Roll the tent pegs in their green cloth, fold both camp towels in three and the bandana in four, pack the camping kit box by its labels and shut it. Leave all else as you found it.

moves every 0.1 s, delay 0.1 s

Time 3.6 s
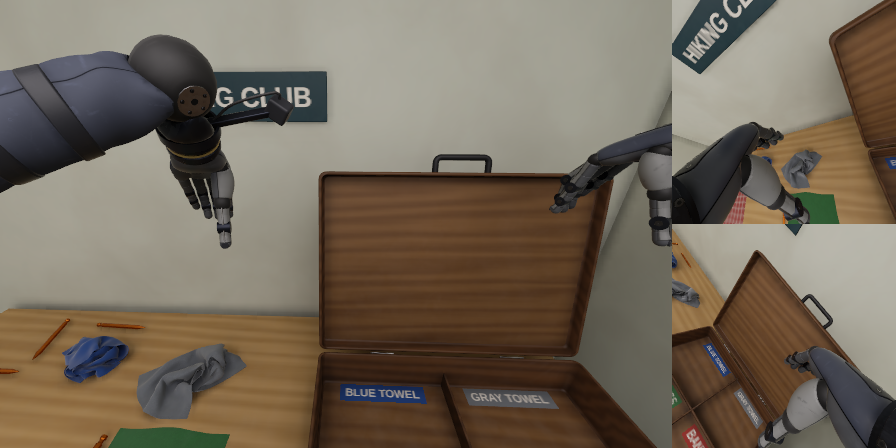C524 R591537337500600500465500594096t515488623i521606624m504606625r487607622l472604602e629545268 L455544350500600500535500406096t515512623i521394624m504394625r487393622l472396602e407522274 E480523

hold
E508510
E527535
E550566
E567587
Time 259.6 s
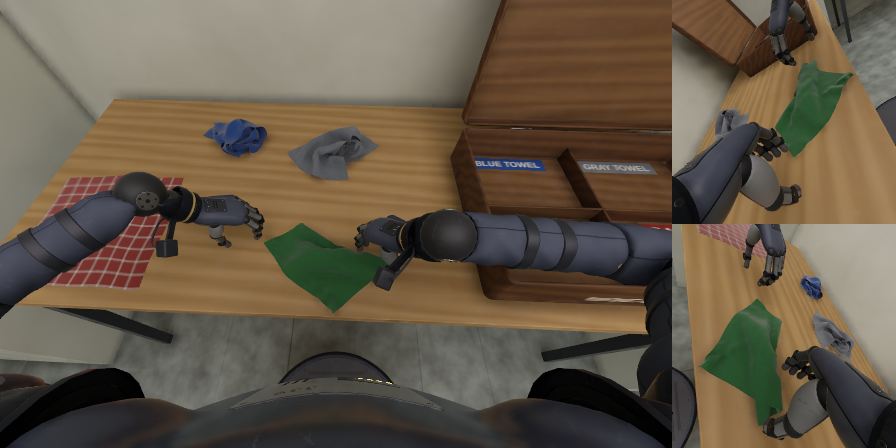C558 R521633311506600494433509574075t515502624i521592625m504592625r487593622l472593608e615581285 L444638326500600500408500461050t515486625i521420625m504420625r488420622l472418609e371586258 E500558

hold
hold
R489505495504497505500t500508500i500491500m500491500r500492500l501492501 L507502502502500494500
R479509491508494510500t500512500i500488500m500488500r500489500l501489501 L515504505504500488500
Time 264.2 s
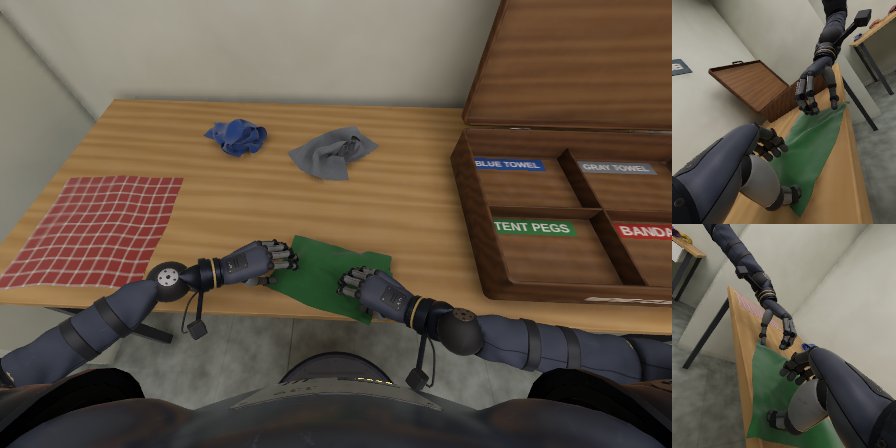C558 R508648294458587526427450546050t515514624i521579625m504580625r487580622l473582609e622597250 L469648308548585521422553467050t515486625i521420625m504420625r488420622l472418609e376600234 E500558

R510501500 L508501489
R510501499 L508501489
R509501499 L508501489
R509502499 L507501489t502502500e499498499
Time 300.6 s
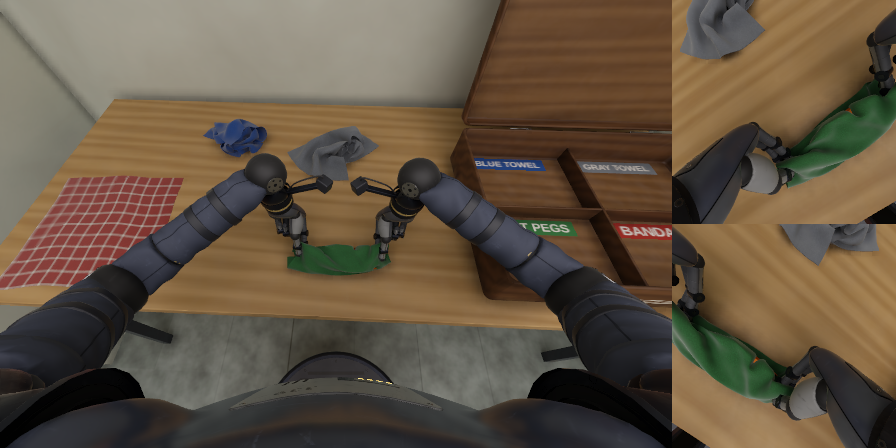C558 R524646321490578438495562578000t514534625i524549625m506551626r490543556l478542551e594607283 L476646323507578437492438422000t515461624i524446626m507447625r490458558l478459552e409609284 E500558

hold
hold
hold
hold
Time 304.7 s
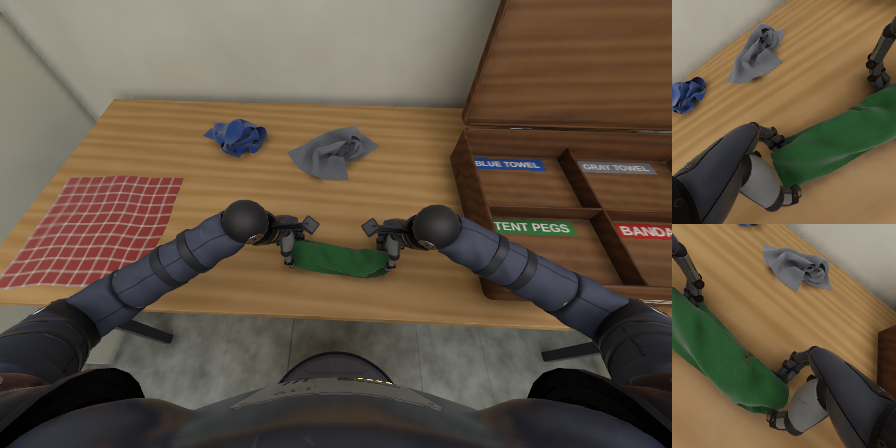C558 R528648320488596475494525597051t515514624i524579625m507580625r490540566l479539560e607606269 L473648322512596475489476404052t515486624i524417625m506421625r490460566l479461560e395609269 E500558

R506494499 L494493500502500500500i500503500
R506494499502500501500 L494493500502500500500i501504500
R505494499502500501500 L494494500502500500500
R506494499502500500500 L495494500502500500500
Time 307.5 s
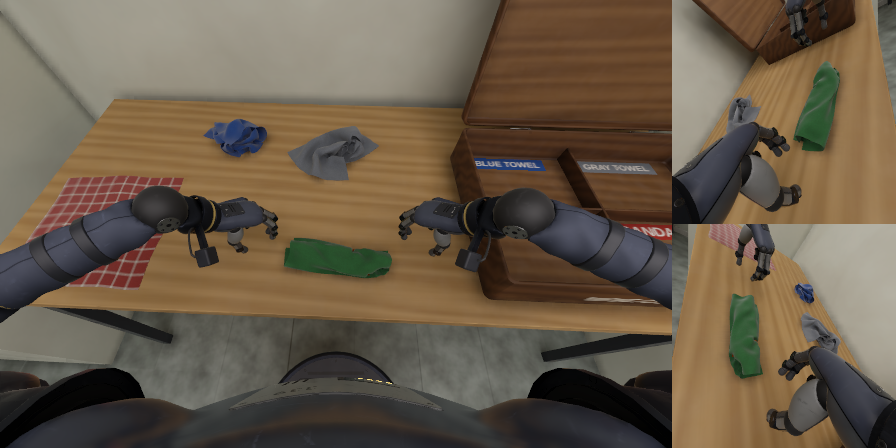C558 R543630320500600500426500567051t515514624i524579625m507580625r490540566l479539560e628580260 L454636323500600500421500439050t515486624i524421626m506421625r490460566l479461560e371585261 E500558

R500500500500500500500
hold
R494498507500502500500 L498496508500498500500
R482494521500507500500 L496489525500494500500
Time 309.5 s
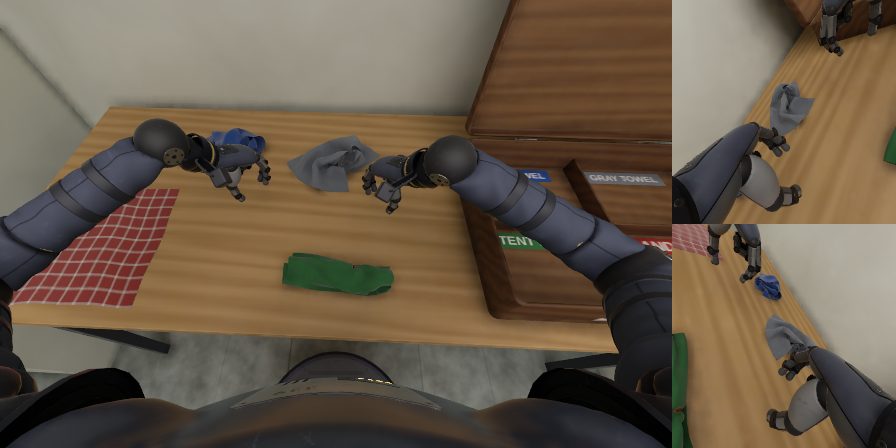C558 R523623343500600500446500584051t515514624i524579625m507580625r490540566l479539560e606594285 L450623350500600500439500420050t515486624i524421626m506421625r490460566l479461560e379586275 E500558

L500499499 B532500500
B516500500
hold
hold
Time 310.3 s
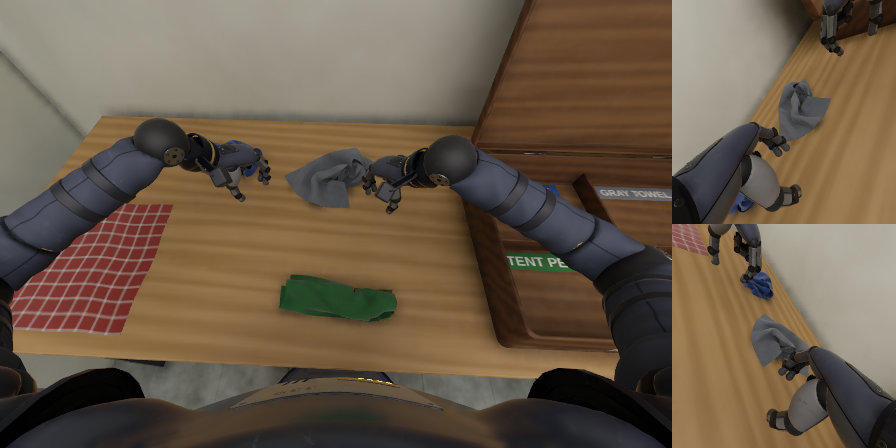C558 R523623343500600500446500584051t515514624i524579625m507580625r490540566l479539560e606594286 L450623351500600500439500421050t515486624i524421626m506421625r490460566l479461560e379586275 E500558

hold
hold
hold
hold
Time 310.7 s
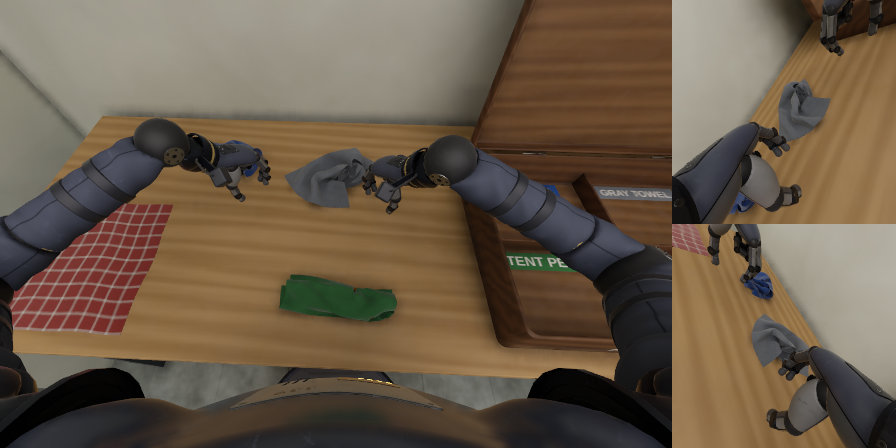C558 R523623343500600500446500584051t515514624i524579625m507580625r490540566l479539560e606594286 L450623351500600500439500421050t515486624i524421626m506421625r490460566l479461560e379586276 E500558

E500490
E500475
E500465
E500471
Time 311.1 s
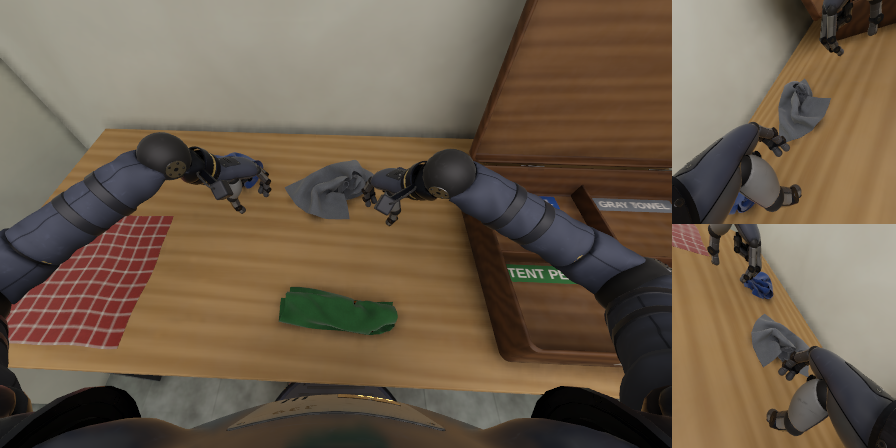C553 R523624342500600500446500584051t515514624i524579625m507580625r490540566l479539560e606595285 L450624350500600500439500421050t515486624i524421626m506421625r490460566l479461560e379587275 E500553

hold
hold
hold
hold
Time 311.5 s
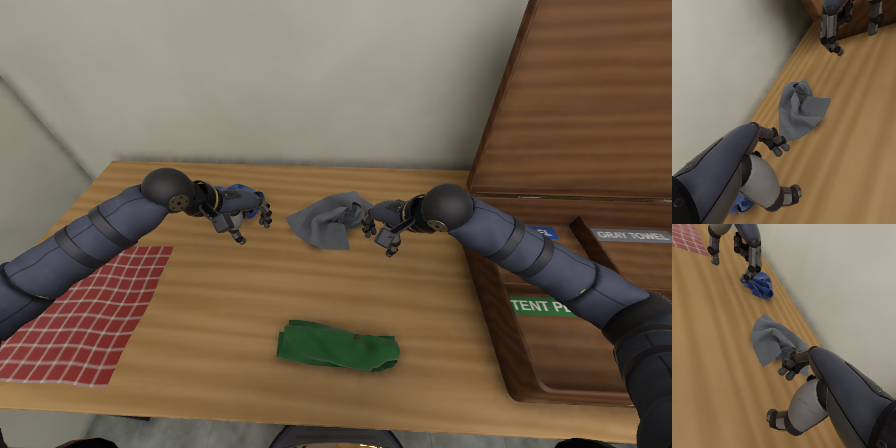C550 R523625341500600500446500584051t515514624i524579625m507580625r490540566l479539560e606596284 L450625349500600500439500421050t515486624i524421626m506421625r490460566l479461560e379589274 E500550

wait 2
R489507512 L506507517500506500500
R479515524 L512515533500512500500
R474519530501500500500 L515518541500514499500
R475519530 L515519541501514499500
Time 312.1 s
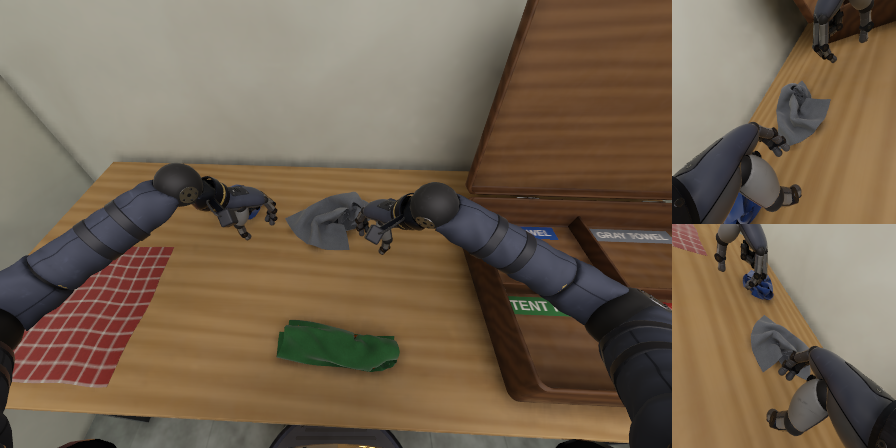C550 R517630348500600500446500584051t515514624i524579625m507580625r490540566l479539560e597599290 L453630358500600500430500428050t515486624i524421626m506421625r490460566l479461560e387591283 E500550

R475517527502500501500 L515517539501514499500
R475516526 L515516537501514499500
R475517528 L515516538502514500500
R476516527 L513516537502513500500
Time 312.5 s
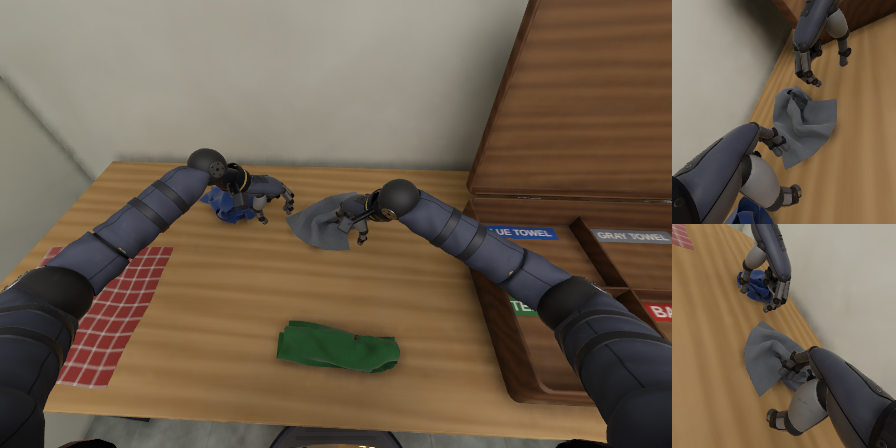C550 R505637360499600501446499584051t515514624i524579625m507580625r490540566l479539560e584602296 L460637376502600500417502445050t515486624i524421626m506421625r490460566l479461560e403593297 E500550

R485510516 L508510523501508500500
R496503505 L502503507
L499499499501500500500
hold
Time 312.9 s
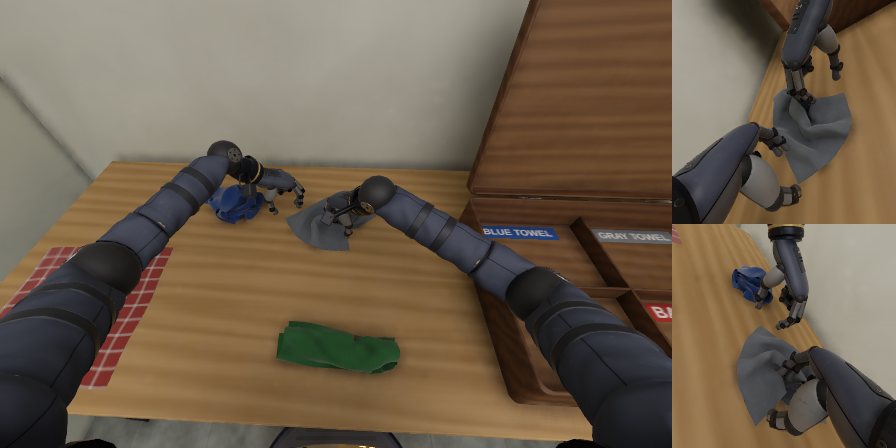C550 R500641366499600501446498584051t515514624i524579625m507580625r490540566l479539560e579602297 L463641383502600501411502454050t515486624i524421626m506421625r490460566l479461560e411591301 E500550

hold
R498509504 L508509506500503500500
R496516506 L517517511500505500500
R496519507 L521519512500505500500
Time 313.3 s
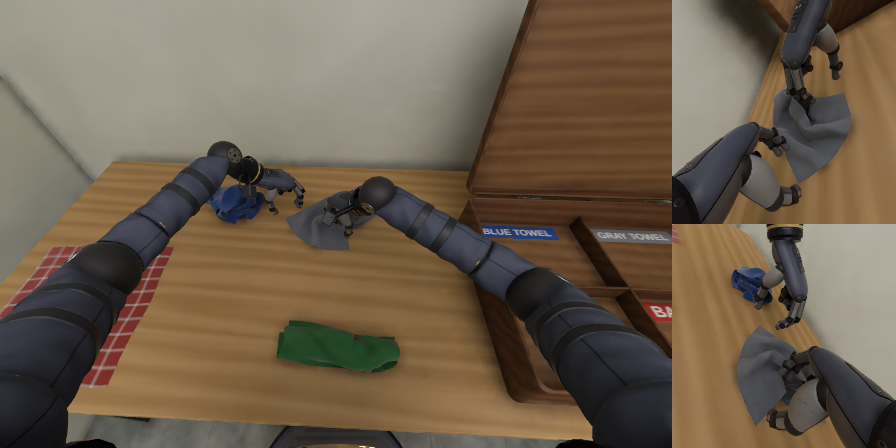C550 R500643367499600501446498584051t515514624i524579625m507580625r490540566l479539560e577603297 L466643385503600501410503456050t515486624i524421626m506421625r490460566l479461560e417591304 E500550

R497519506501500500500 L519518511500505500500
R498517503 L511515506
R499514501 L503514502
R500513500 L499514500
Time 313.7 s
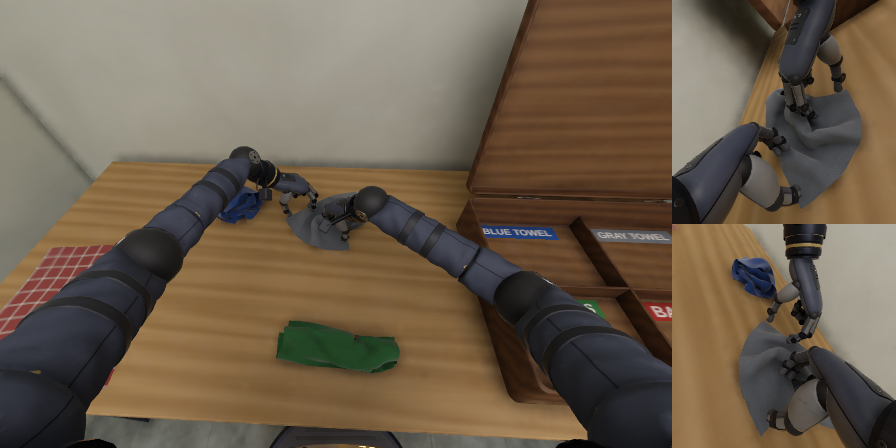C550 R498651369499600502446498584051t515514624i524579625m507580625r490540566l479539560e574605296 L471651389503600500408503461050t515486624i524421626m506421625r490460566l479461560e427590307 E500550

R499512499 L500512499
R500508499 L500508499
L500503500
Rt500501500
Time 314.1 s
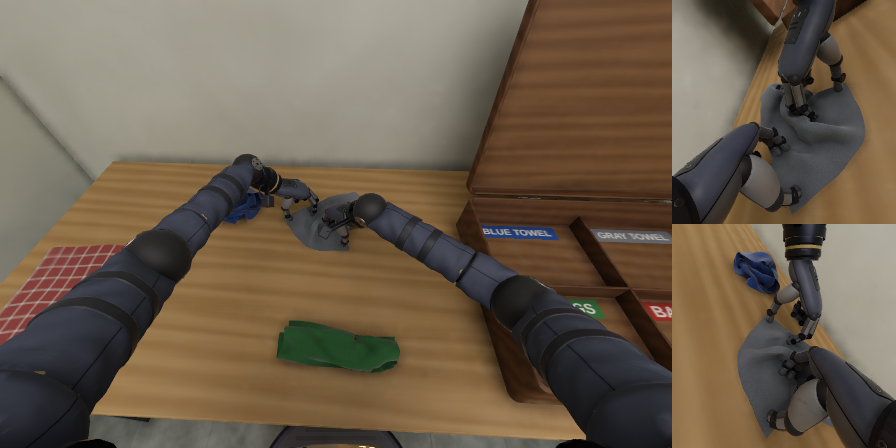C550 R498655369499600502446497584051t515514624i524579625m507579625r490540566l479539560e574606296 L472655389503600501408503461050t515486624i524421626m506421625r490460566l479461560e429591308 E500550

hold
Rt500504500i500496500m500496500 L500503500500501500500t500496500i500504500m500504500
R500503501t500505500i500495500m500495500 Lt500495500i500505500m500505500
R500503502i500495500m500495500 L501502501500500500500i500505500m500505500
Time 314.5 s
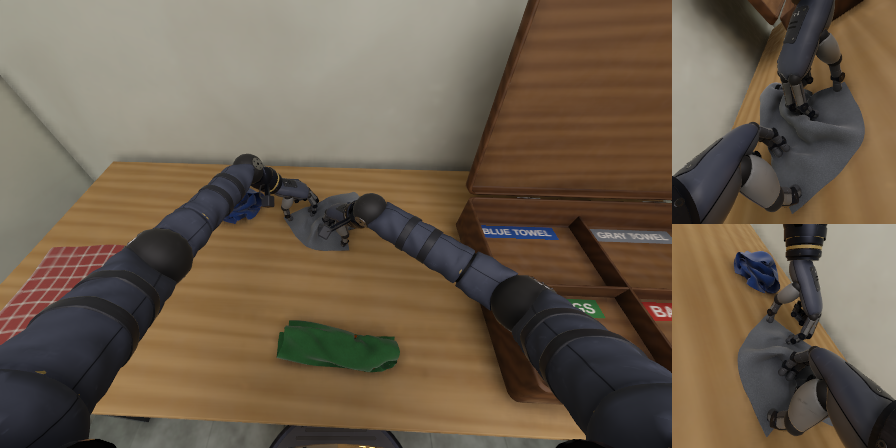C550 R498654369499600502446498584046t514515624i524576625m507577625r490540566l479539560e574606296 L472655389502600501408502462046t515485624i524424626m506424625r490460566l479461560e430591308 E500550

R499503503t501505500i500496500m500495500 Lt500495500i500504500m500504500
L502502501t500496500
Rt500504500 Lt500496500
Ri500499500 Lt500498500i499502500m500501500
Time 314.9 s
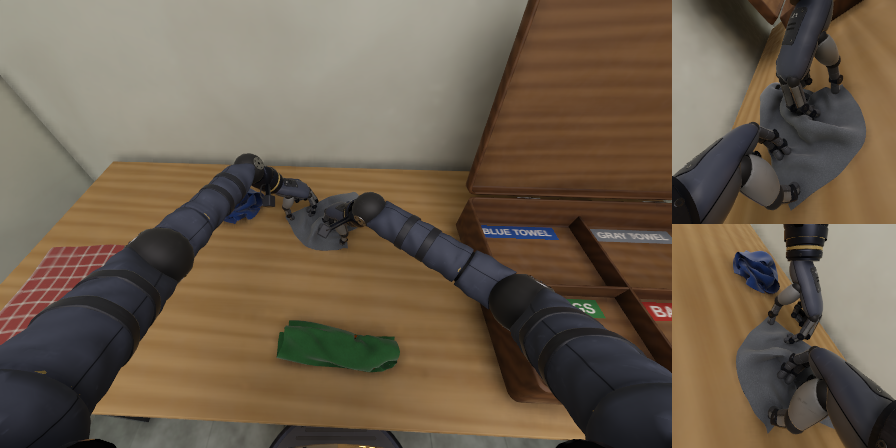C550 R498654370499600502446498584039t515518624i524572625m506572625r490540566l479539560e573606297 L472655389502600501408502462039t515482624i524428626m506428625r490460566l479461560e430591308 E500550

Rt501508499i500496499m500496499r500500498l500500498 Lt501493499i499505499m500504499r500499498l500499498
Rt501513498i499493499m500494498r500500497 Lt501488498i499507499m500507498r500500497l500500497
Rt501513498i499493499m500494498r500500497l500500497 Lt501487498i500507499r500500497
R500502501t501510498i500495499m500495499r500500497 L501502501t500490498i500505499m500505499r500500497l501500497
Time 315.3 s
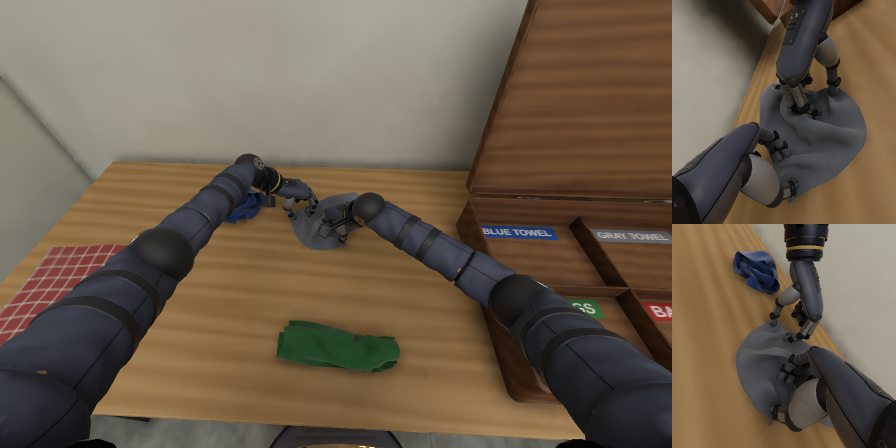C550 R498655370499600502446498584022t515529623i523566624m506567623r490540563l479539558e573606296 L472655389502600501408502462022t516471623i523435625m506434624r490460563l479461557e430591308 E500550

Rt501506499i500496500m500495500r500500497l501501497 L502501501t500493499i500505499m500504500r500500497
R499501501t500504499i500496500r500500497 Lm500504500r500500497l501499498
R499501502t500504500i500496500m500496500r500500497l500501498 L501500501t500496500i500504500m500504500r500500497l500500498
Rt500504500i500496500m500496500r500501497l500500498 Lt500496500i500503500m500504500l500500498
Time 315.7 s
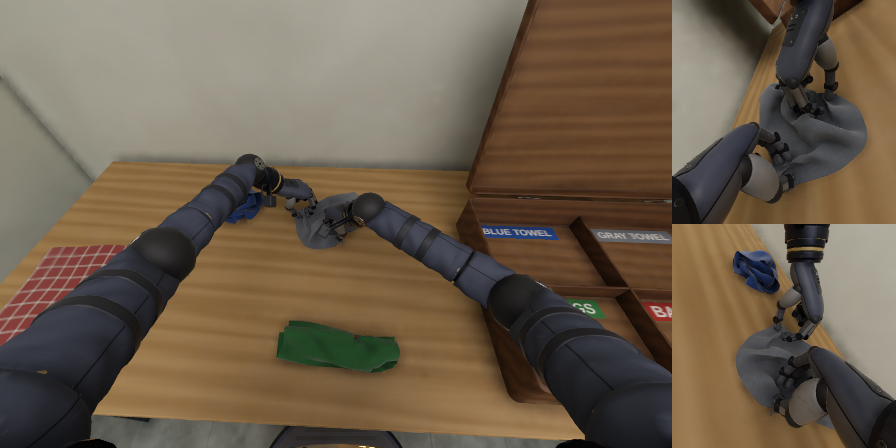C550 R498655370499600502446497584011t516535622i523561624m506561623r490540560l479540554e573606296 L473655389502600501408502462010t516465622i523440624m506439623r491460560l479460554e431590308 E500550

Rt500504500m500496500l500500498 Li500504500m500504500r499499497l500500498
Ri500497500r500501498l500501498 Ll500499498
Rt500499501l500501498 Lt500501500
Rr499501499 Lt500501501r500498500l500499500
R500501500t500504499i500497499m499496499r499502499 L501500500t500497500i500503500m500503500r500498500l500499500
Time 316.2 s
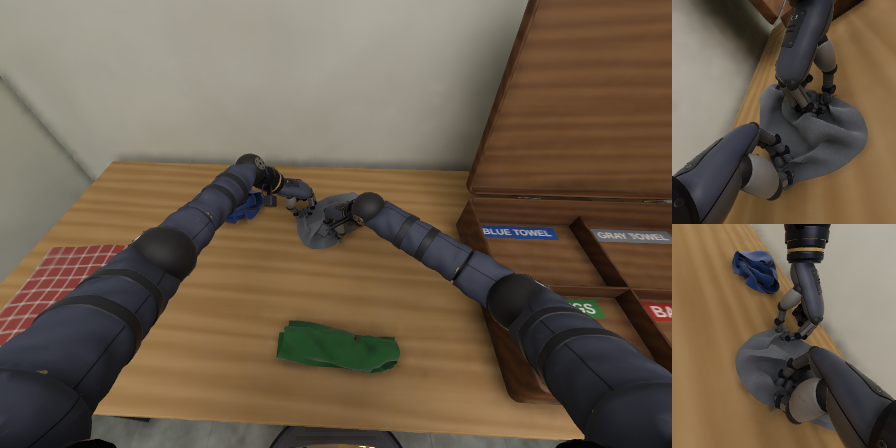C550 R498655370499600502446497584004t516538622i523557624m506558623r490541557l478541551e573606296 L473655389502600501408502462004t516463622i523444624m506443624r490459557l479459552e431590308 E500550

R499501501i500497499 L502500500t500495499r500498499
R499501502t500505499i499497500 L502500501t500494498i499504499m500504499l500499499
R499500502i499497500m500498500 L502501501t500494498i499504499m499504499
R499500502t500504499m500498500
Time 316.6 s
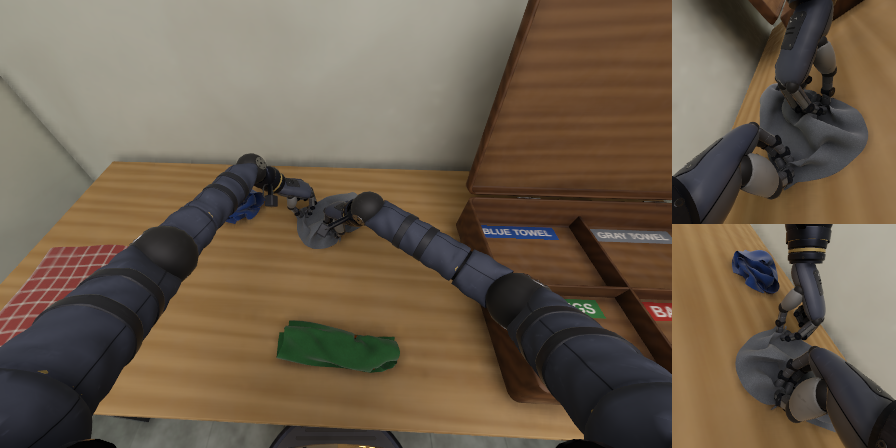C550 R497655371499600502446498584000t516540622i523554624m506554623r490543556l478541551e572606297 L474655390502600501408502462001t516461622i523445624m506445624r490457556l478458551e432590308 E500550

Rt500505498i500497499m500497500 L501500501t500494498
Ri500496499 Lt500493498i500504499m500504499
hold
R500500500t500506498 L500500500
R502495499m500498499 L499495498t501492498i499505499m500504498
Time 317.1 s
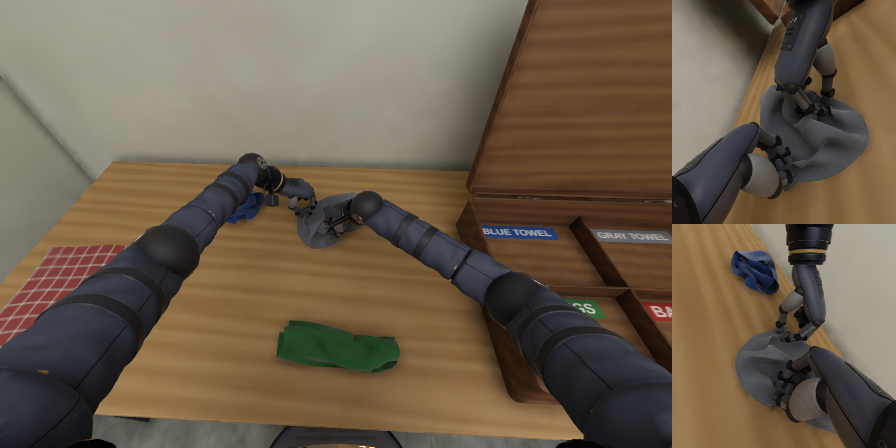C550 R497655371499600502446497584000t516540622i523553624m506553623r490543556l478541551e572605297 L474655390502600501408502462000t516462623i524446624m506446624r490457556l478458551e433590308 E500550

R504489498 L499489495
R504484498m500497499e509493503 L498485494
R504484498 L498485493t500491497i499505498m500505498
R504484498 L499485494
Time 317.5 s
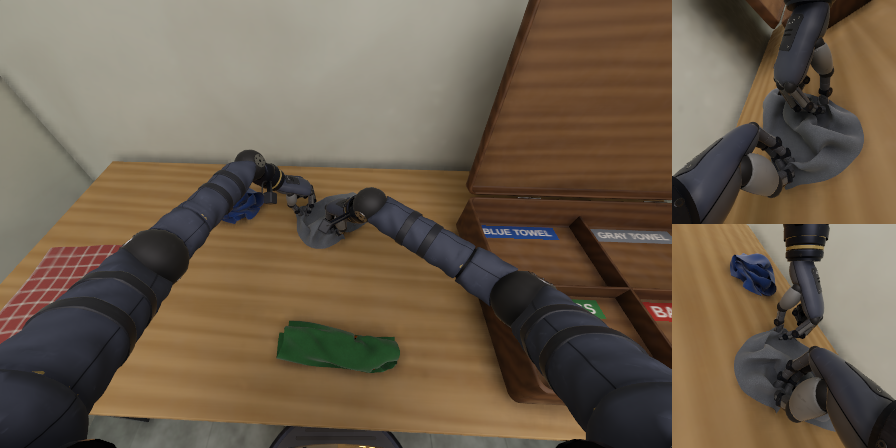C550 R499650370499600503446497584000t516540622i523553624m506553623r490543556l478541551e575603298 L473650388502600501408502462000t516461623i523447625m506446624r490457556l478458551e426591306 E500550

R504485498i499496499 L499486495
R503491499t500507498 L499490496i499505498
R501497499
hold
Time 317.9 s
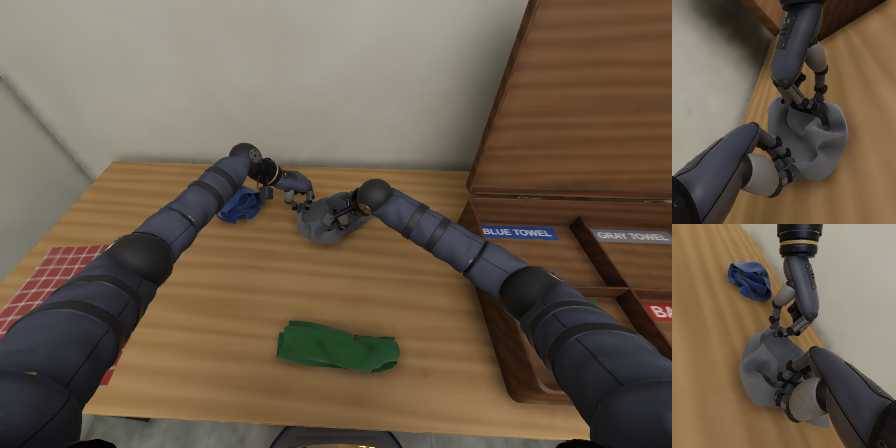C550 R500645370499600502446497584000t516540622i523553625m506553623r490543556l478541551e577602298 L473645386502600501408502462000t516461623i524447625m507446624r490457556l478458551e422592305 E500550

Rm500497499
hold
Rt500508498
hold
Ri499495498m500496498
R500499500 L500499500
R504492499501503500500i499494498m500495498 L499492497501495499500e485500495
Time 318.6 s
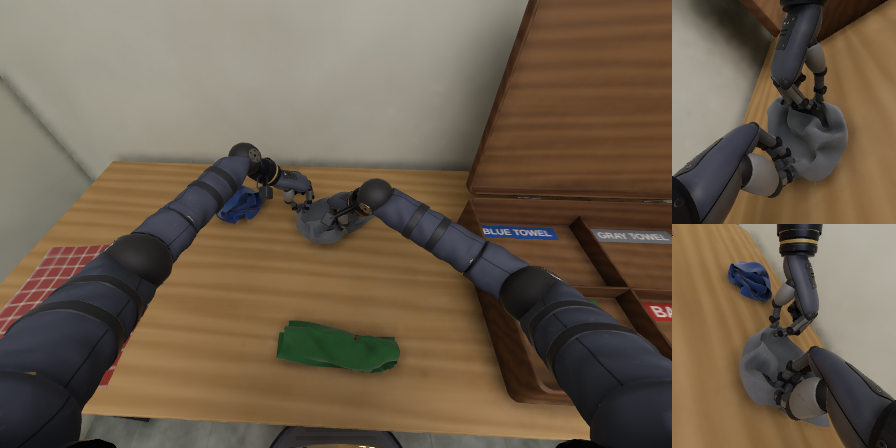C550 R500645369499600502446498584000t516541623i523554625m506553624r490543556l478541551e577602298 L473645386502600501408502462000t515461623i524447625m507447624r490457556l478458551e422591305 E500550

R508483497504506499500t500508497 L498483493503489498500
R510478495505508499500 L497479490504486498500
R509477494505509499500t500509497 L497478489505486498500
R510478495505509498500 L498477490505486498500t501491497
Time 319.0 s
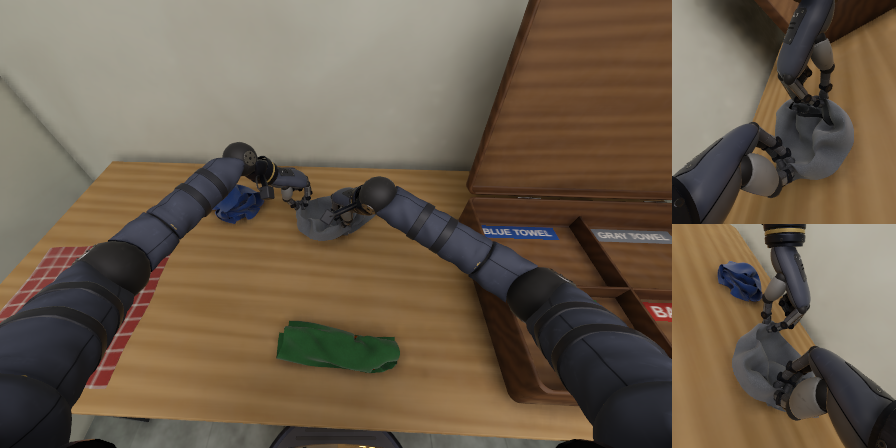C550 R503638368500600508454493589000t516540623i523553625m506553624r490543556l478541551e581602297 L472638383504600506415507447000t515461623i524447625m507447624r490457556l478458551e409593300 E500550

R510479496504509498500 L498478490504486498500
R510478496504508499500 L498478491504486497500
R510477496505508499500 L498478490504486497500
R511474495506505498500i499494498 L501474488506487497500
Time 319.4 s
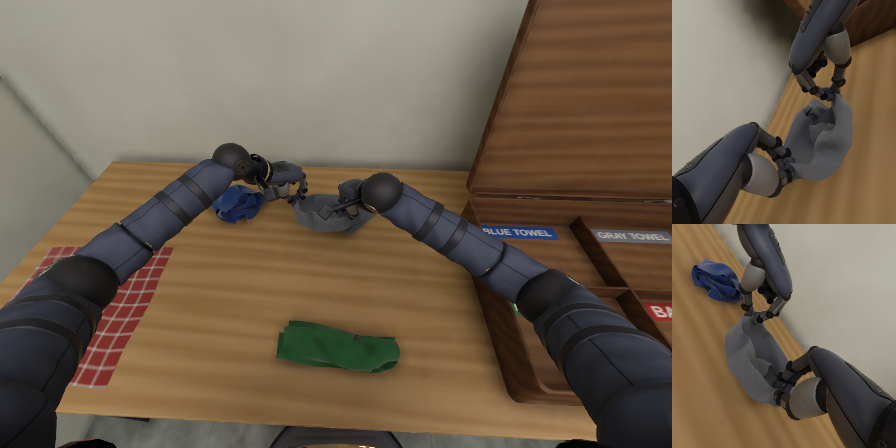C550 R508628367503599515466487593000t516540623i523553625m506553624r490543556l478541551e583601296 L471628379505599514429514431000t515461623i524447625m507446624r490457556l478458551e401593294 E500550

R511469494508500499500e515491500 L503469486508490498500
R512467493509498500500e519489498 L505467484508491498500
R513467493509497500500 L506466484508491498500
R513467494509497500500 L505467485509491498500
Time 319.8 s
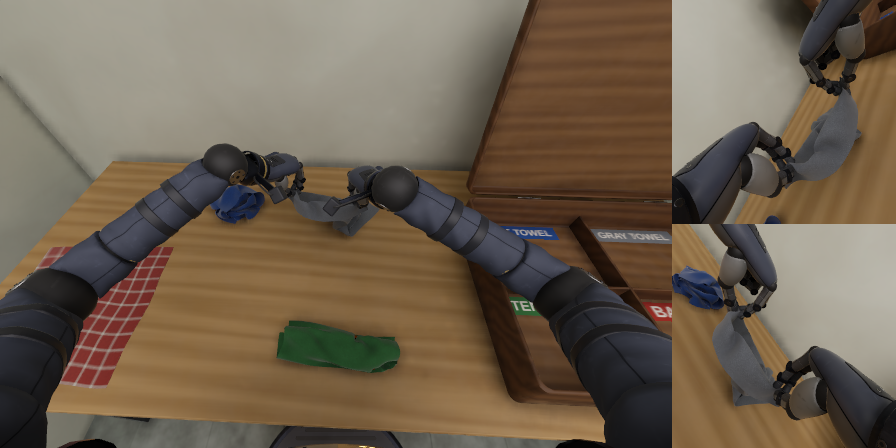C550 R513614364504596527467476591000t516540623i524553625m506553624r490543556l478541551e590598295 L473614373506596527441525423000t515461623i524447625m507446624r490457556l478458551e397594291 E500550

R512466494509498499500 L505467485509491497500
R512466494509498499500 L505467485508491497500
R512467494509497500500 L505467485508491498500
R513467494509497500500 L506467484509491498500
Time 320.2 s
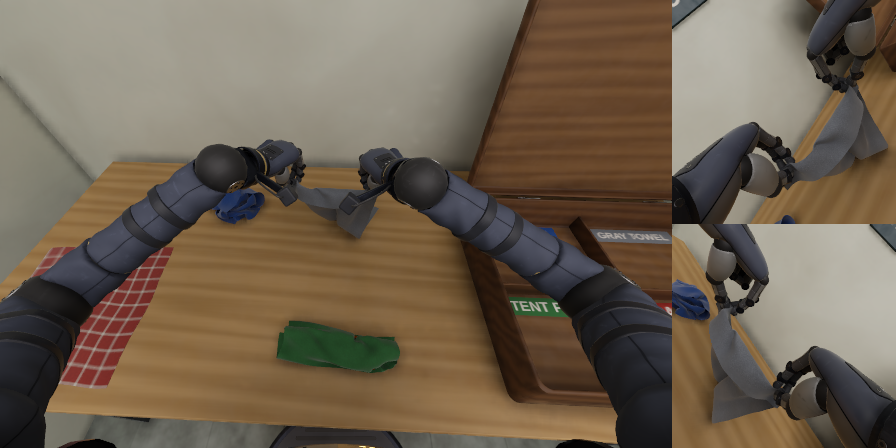C550 R519599362504591541463463586000t516540623i524553625m506553624r490543556l478541551e597594294 L475599367505591540454538420000t515461623i524447625m507446625r490457556l478458551e397595290 E500550

R513468494509498500500 L506467485509492498500
R508478495506499500500 L504478490505495499500
R502492498502499500500 L501492496502498500500
hold
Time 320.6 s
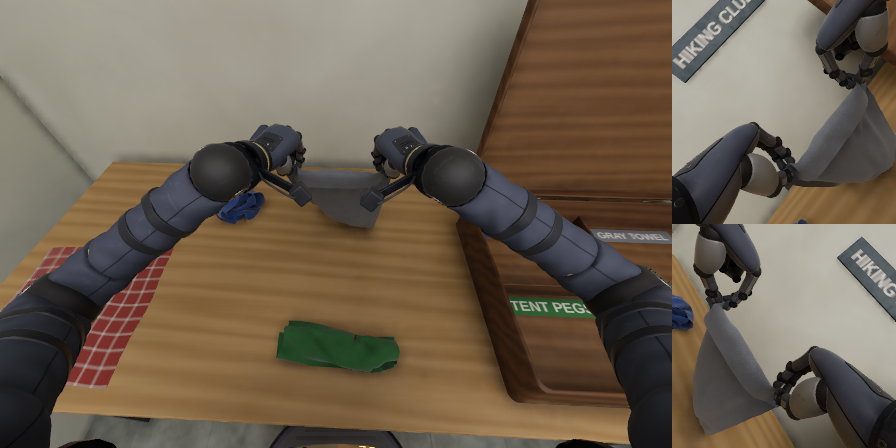C550 R523588361502587550461455580000t516540623i524553625m506553624r490543556l478541551e601591293 L476588363502587550462547420000t515461623i524447625m507446625r490457556l478458551e399595292 E500550

hold
R500500500
hold
hold
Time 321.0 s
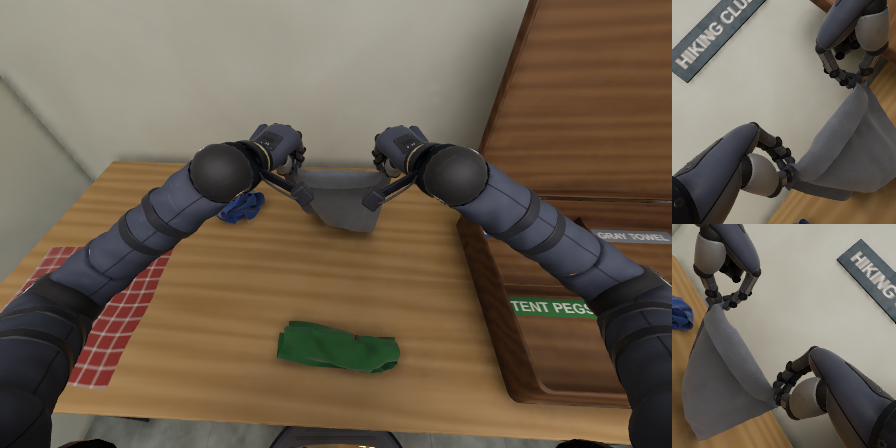C550 R523588361502587550461455580000t516540623i524553625m506553624r490543556l478541551e601591292 L476588362502587550462547420000t515461623i524447625m507446625r490457556l478458551e400595292 E500550

hold
hold
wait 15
R500498500e502495501 L500498500e499495502
R500493500e502490501 L500493500e499490502
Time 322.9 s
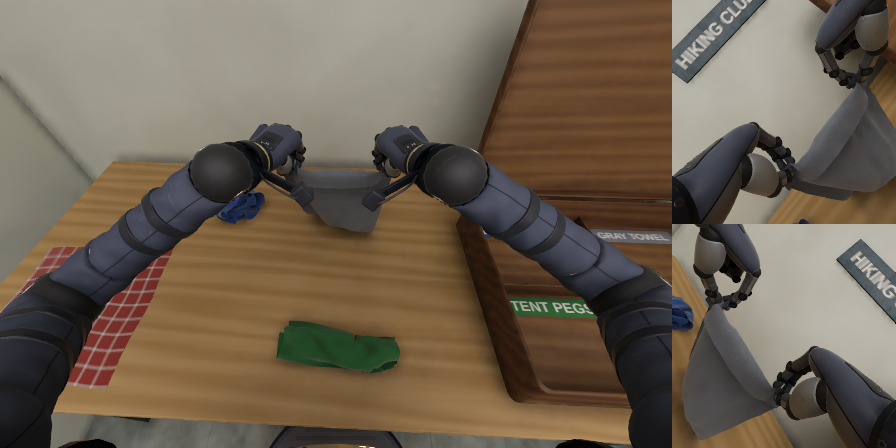C550 R523588361502587550461455580000t516540623i524553625m506553624r490543556l478541551e601590293 L476588362502587550462547420000t515461623i524447625m507446625r490457556l478458551e399595292 E500550

R500486500e500486500 L500486500e500485501
R500480499e499481500 L500480500e501481501
R500475499e499478502 L500475499e501478502
R500476499e499478502 L500476499e501478502
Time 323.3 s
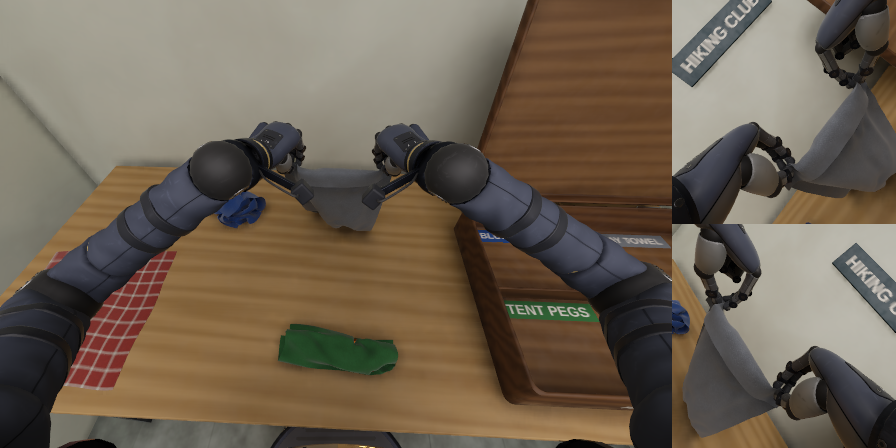C550 R523587361502587550461455580000t516540623i524553625m506553624r490543556l478541551e601589293 L476587363502587550462547420000t515461623i524447625m507446625r490457556l478458551e399594293 E500550

R500479500e500480501 L500479500e501479501
R500480500e500480500 L500480500e501480500
R500480500e500480500 L500480500e500480500
R500480500e500480500 L500480500e500480500
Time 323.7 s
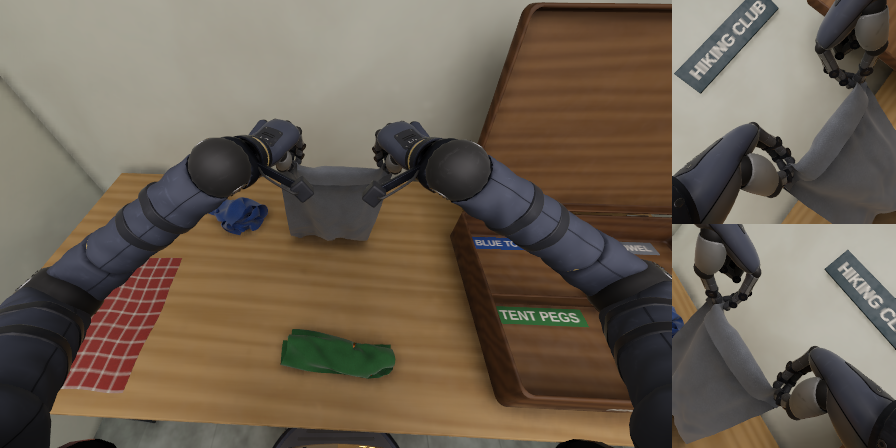C550 R523586361502587550461455580000t516540623i524553625m506553624r490543556l478541551e601589293 L477586363502587550462547420000t515461623i524447625m507446625r490457556l478458551e400594293 E500550

R500480500e500480500 L500480500e500480500
R500480500e500480499 L500481500e500480500
R500481500e500480499 L500481500e500480500
R500480500e500480500 L500480500e500480500
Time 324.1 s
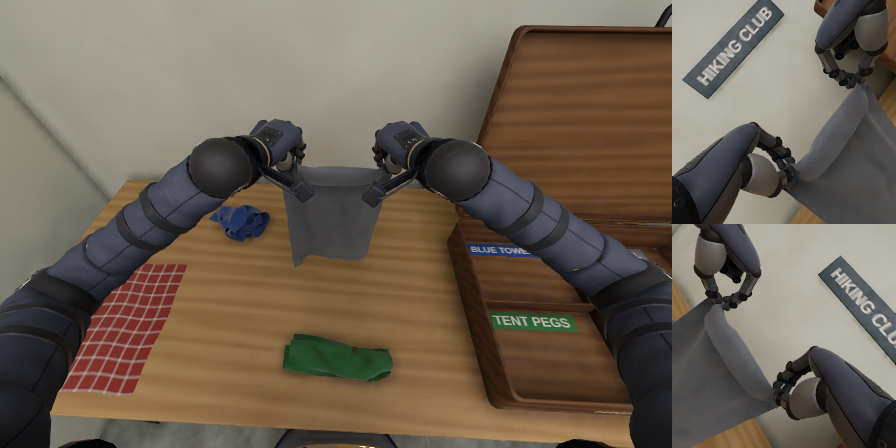C550 R523586361502587550461455580000t516540623i524553625m506553624r490543556l478541551e601589293 L477586363502587550462547420000t515461623i524447625m507446625r490457556l478458551e400594293 E500550

R500480500e500481500 L500480499e500480500
R500482499e500481499 L500481499e500481499
R500486499e501482497 L499486500e499483497
R500492500e501489498 L500492500e499489498
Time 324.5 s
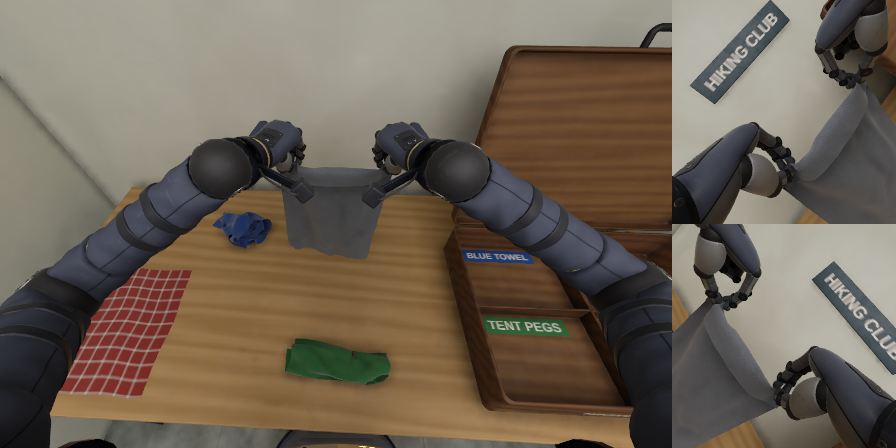C550 R523588361502587550461455580000t516540623i524553625m506553624r490543556l478541551e601590293 L476587363502587550462547420000t515461623i524447625m507446625r490457556l478458551e399594292 E500550

hold
L500500500
hold
hold
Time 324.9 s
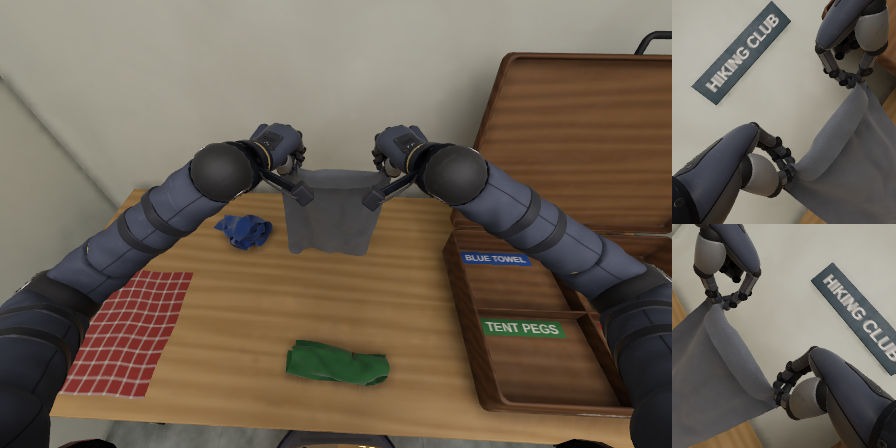C550 R523588361502587550461455580000t516540623i524553625m506553624r490543556l478541551e601590293 L476588363502587550462547420000t515461623i524447625m507446625r490457556l478458551e399594292 E500550

R500499499
hold
hold
hold
